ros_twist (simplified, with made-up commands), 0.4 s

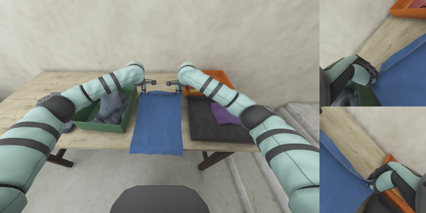R 638 -109 883, -9 1 -100, 99 -7 -10, 0, tips 13 35 103, 18 45 105, 3 44 104. L 641 93 887, -10 -1 -100, -99 -6 10, 0, tips 13 -35 103, 17 -47 105, 3 -48 104. Base. Head 0 40. Camera 169 0 1322, 64 0 -77, 0 -100 0

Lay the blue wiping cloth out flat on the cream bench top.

right_twist: {linear: {x: 0.063, y: 0.001, z: -0.058}, angular: {x: 0.03, y: 0.18, z: -0.12}}
right_gripper: {position: 0.000}
right_thumb: {thumb_x: 0.000, thumb_y: 0.000, thumb_z: 0.000}
right_index: {index_x: 0.000, index_y: 0.000, index_z: 0.000}
right_middle: {middle_x: 0.000, middle_y: 0.000, middle_z: 0.000}
left_twist: {linear: {x: 0.066, y: -0.002, z: -0.057}, angular: {x: 0.00, y: 0.19, z: 0.12}}
left_gripper: {position: 0.000}
left_thumb: {thumb_x: 0.000, thumb_y: 0.000, thumb_z: 0.000}
left_index: {index_x: 0.000, index_y: 0.000, index_z: 0.000}
left_middle: {middle_x: 0.000, middle_y: 0.000, middle_z: 0.000}
cmd_vel: {linear: {x: 0.000, y: 0.000}, angular: {z: 0.000}}
head: {pan: 0.00, tilt: 0.00}
